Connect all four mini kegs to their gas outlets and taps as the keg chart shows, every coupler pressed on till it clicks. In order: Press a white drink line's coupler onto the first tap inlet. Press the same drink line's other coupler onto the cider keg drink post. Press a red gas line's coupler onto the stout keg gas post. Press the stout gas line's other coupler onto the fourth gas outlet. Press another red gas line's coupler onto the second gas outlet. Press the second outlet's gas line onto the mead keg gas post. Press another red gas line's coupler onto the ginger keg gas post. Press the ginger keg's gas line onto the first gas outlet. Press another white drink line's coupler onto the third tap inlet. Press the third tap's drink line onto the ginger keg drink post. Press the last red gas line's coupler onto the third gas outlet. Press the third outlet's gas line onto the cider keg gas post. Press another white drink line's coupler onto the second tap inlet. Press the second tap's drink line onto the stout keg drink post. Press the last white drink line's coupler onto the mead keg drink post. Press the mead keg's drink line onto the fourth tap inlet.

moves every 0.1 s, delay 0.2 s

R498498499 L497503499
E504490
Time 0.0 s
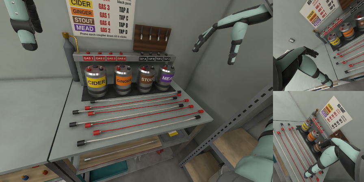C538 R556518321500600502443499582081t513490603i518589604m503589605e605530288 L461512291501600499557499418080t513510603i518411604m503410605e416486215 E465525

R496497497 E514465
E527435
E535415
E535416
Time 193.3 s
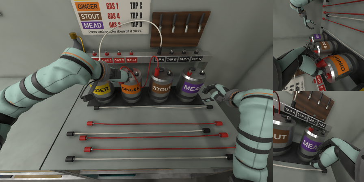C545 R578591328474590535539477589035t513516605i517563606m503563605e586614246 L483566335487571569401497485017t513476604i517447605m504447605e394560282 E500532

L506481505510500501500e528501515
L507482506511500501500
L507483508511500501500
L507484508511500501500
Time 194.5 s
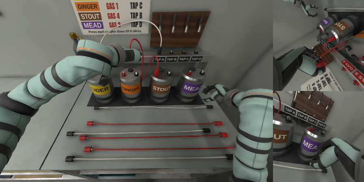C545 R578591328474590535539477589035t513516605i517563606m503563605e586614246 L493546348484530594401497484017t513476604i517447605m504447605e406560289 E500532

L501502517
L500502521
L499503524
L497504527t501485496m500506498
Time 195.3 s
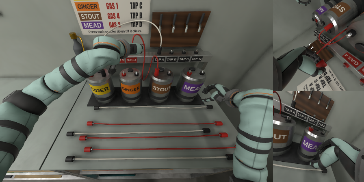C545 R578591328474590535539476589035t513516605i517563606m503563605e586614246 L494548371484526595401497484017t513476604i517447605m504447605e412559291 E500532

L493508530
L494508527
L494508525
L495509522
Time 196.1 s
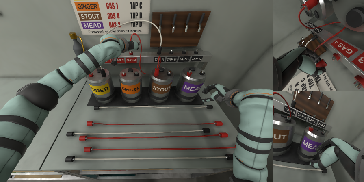C545 R578591328474590535539477589035t513516605i517563606m503563605e585614246 L490556396484526595401498484016t513476604i517448605m504447605e421556293 E500532

hold
hold
hold
hold
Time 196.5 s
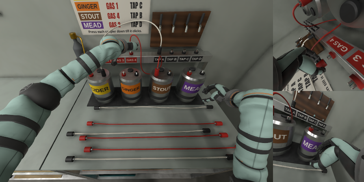C545 R578591328474590535539477589035t513516605i517563606m503563605e586614246 L489557398483526595401498483016t513476604i517448605m504447605e422556294 E500532

Lt501484495i500508498
L503502492
L504501491
hold
hold
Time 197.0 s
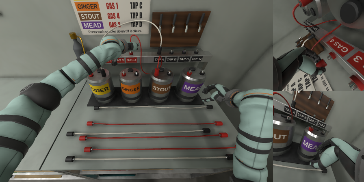C545 R578591328474590535539477589035t513516605i517563606m503563605e586614246 L490557398483526595401498483016t513476604i517448605m504447605e423556294 E500532

hold
L502502493500502500500
L502503493
L501503493
L502504493
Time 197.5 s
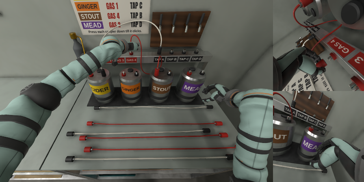C545 R578591328474590535539477589035t513516605i517563606m503563605e586614246 L491557398484526595401497484016t513476604i517448605m504447605e423556294 E500532

L502505494501501499500
L501505494502501499500
L500506494
L501506493501501500500
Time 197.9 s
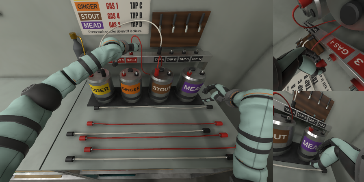C545 R578591328474590535539477589035t513516605i517563606m503563605e585614246 L491558398485525596401498485016t513476604i517448605m504447605e423558294 E500532

L502505493
L501505493
L501505493
L501505493
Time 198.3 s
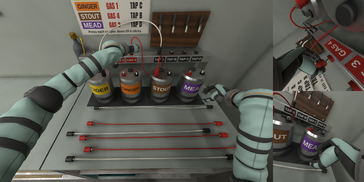C545 R578591328474590535539477589035t513516605i517563606m503563605e586614246 L491560398485523596401498485016t513476604i517448605m504447605e423559293 E500532

L502505493
L502505493
L501504493500500499500
R498499498 L500502493t505485496m500508497
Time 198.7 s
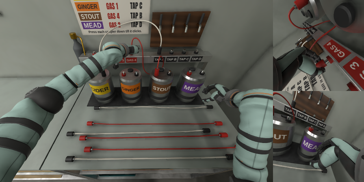C545 R578591328474590535539476589035t513516605i517563606m503563605e586614246 L491561398485523596401498485016t510476604i517448605m504446606e423560294 E500532

L500502494499501500500
hold
hold
hold
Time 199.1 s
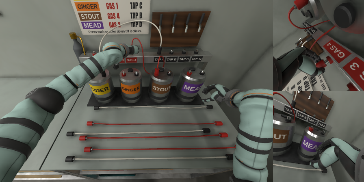C545 R578591328474590535539477589035t513516605i517563606m503563605e586614246 L491561398485523596401498485016t511476604i517449605m503446605e423560293 E500532

hold
hold
L500503493
L499503492
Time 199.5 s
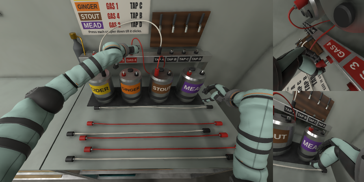C545 R578591328474590535539477589035t513516605i517563606m503563605e586614246 L491561398485523596401498485016t511476604i517449605m503446605e423560294 E500532

L499503493
L499504494t505485495
L499505494
L499506494
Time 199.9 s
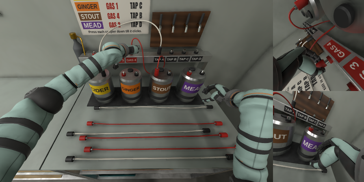C545 R578591328474590535539477589035t513516605i517563606m503563605e585614246 L491561398485522596401498485016t511476604i517448605m503446605e423560293 E500532

hold
R498499498 L499502494
hold
hold
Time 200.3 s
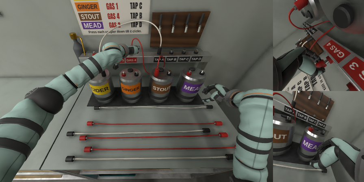C545 R578591328474590535539477589035t513516605i517563606m503563605e585614246 L491561398485522596401498485016t511476604i517448605m503446605e423560294 E500532

hold
hold
hold
L499503494
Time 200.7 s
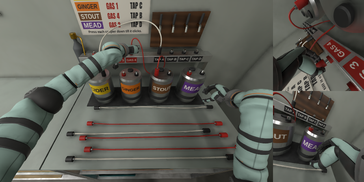C545 R578591328474590535539476589035t513516605i517563606m503563605e586614246 L491561398485523596401498485016t512476604i517448605m503446605e423560293 E500532

hold
L498503495
hold
L500501494
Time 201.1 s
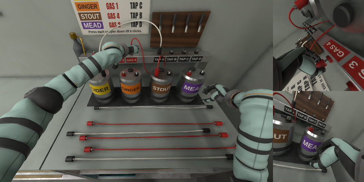C545 R578591328474590535539476589035t513516605i517563606m503563605e586614246 L490561399485523596401498485016t513476604i517448605m503447605e423559293 E500532

hold
L501502493
L502504493
L502505493
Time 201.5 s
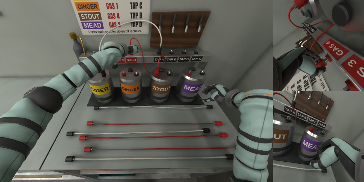C545 R578591328474590535539476589035t513516605i517563606m503563605e586614246 L490561399485523596401498485015t515476604i517448605m503448605e422559293 E500532

L502505493
L501505493
L501506493
hold
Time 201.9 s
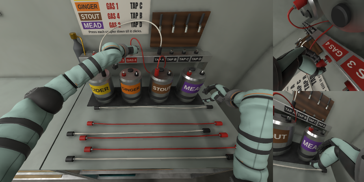C545 R578591328474590535539476589035t513516605i517563606m503563605e586614246 L490561399485523596401498485015t513476604i517448605m503448605e423560293 E500532

R498499498 L500502494
hold
L500502494
Lt500484495m500505497
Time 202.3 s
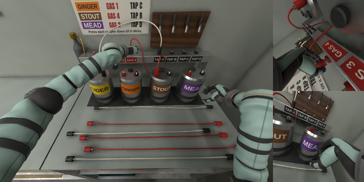C545 R578591328474590535539477589035t513516605i517563606m503563605e586614246 L490562399485523596401498485015t514476604i517448605m503448605e423560293 E500532

hold
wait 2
Lt502475490i500515494m501509496
L502502493t503469486i499519492m501512495
L503503493i499519491
